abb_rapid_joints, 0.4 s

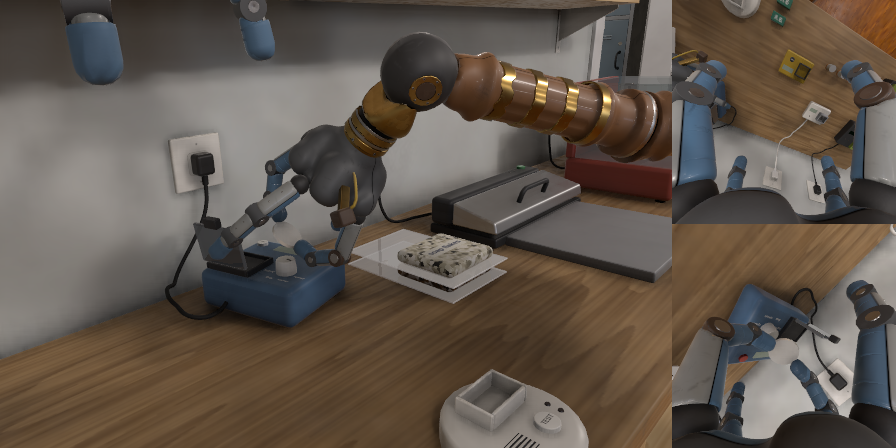R joints 28 53 -75 96 26 -73 53, 848 12 122, 64 21 -74, 76 2 65, 37, tips 0 -29 163, 116 0 177, 0 27 163, -115 0 177. L joints 56 102 -82 103 -76 93 -150, 671 287 368, 1 -3 -100, -95 32 -2, 195, tips 0 110 179, 110 0 179, 0 -110 179, -110 0 179. Torso joints 430. Camera 305 414 361, 70 -64 -32, -68 -73 -4
T_ROB_R: MoveAbsJ [27.5,53.2,-74.9,96.0,26.5,-72.8,53.1], vmax, fine, tool0;
T_ROB_R: g_MoveTo 36.5;
T_ROB_R: Set_thumb [0.0,-29.2,162.6];
T_ROB_R: Set_index [115.7,-0.1,176.9];
T_ROB_R: Set_middle [-0.1,27.0,162.7];
T_ROB_R: Set_ring [-115.4,-0.1,176.9];
T_ROB_L: MoveAbsJ [55.6,102.2,-81.7,103.2,-75.9,93.1,-149.6], vmax, fine, tool0;
T_ROB_L: g_MoveTo 195.4;
T_ROB_L: Set_thumb [0.0,109.8,178.8];
T_ROB_L: Set_index [109.9,0.0,178.8];
T_ROB_L: Set_middle [0.0,-109.9,178.8];
T_ROB_L: Set_ring [-109.9,0.0,178.8];
Set_torso [430.3];

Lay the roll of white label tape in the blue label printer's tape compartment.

T_ROB_R: MoveAbsJ [26.2,54.1,-74.3,94.2,27.5,-73.4,52.8], vmax, fine, tool0;
T_ROB_R: g_MoveTo 21.7;
T_ROB_R: Set_thumb [0.0,-22.4,158.6];
T_ROB_R: Set_index [115.5,-0.1,176.9];
T_ROB_R: Set_middle [0.0,16.8,156.5];
T_ROB_R: Set_ring [-115.2,-0.1,177.0];
T_ROB_L: MoveAbsJ [55.6,102.1,-81.8,103.1,-75.9,93.0,-149.7], vmax, fine, tool0;
